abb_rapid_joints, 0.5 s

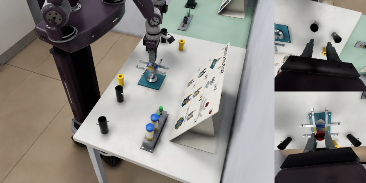R joints -37 26 45 78 0 31 -160, 383 54 153, 0 0 -100, 29 -96 0, 30. L joints 28 11 35 127 1 7 -19, 271 299 182, 0 0 -100, -17 99 0, 44. Torso joints 826. Base. Camera 858 -773 920, -39 56 -73, 84 55 -3
T_ROB_R: MoveAbsJ [-36.9,26.1,45.1,77.6,0.0,31.0,-160.3], vmax, fine, tool0;
T_ROB_R: g_MoveTo 30.0;
T_ROB_L: MoveAbsJ [27.6,10.7,35.4,126.7,1.3,7.2,-19.3], vmax, fine, tool0;
T_ROB_L: g_MoveTo 43.7;
Set_torso [826.4];
Set_base [0.0,0.0,0.0];

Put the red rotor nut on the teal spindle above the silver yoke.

T_ROB_R: MoveAbsJ [-36.8,26.8,45.8,77.6,0.0,29.6,-160.4], vmax, fine, tool0;
T_ROB_R: g_MoveTo 0.0;
Set_base [0.2,-0.1,0.0];
